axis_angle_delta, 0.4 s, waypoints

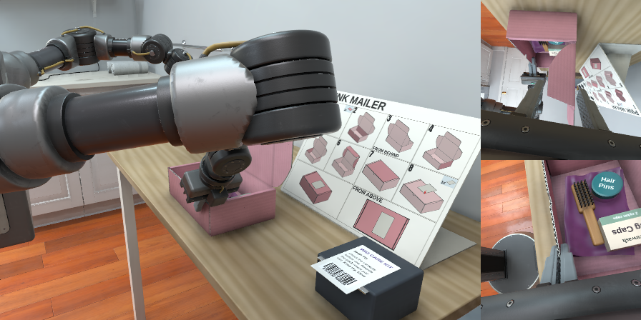R 450 -91 56, 1 62 -79, 100 -1 1, 3. L 587 188 202, -3 -85 -53, 98 -13 14, 52. Base. Camera 150 -774 425, 48 81 -34, 86 -51 0

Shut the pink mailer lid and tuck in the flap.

right position: 0.0 0.0 0.0; rotation: -0.89 0.40 0.24 0.3; gripper: 0.2
left position: 1.4 -1.2 -0.9; rotation: -0.67 0.59 0.45 14.4; gripper: 5.6
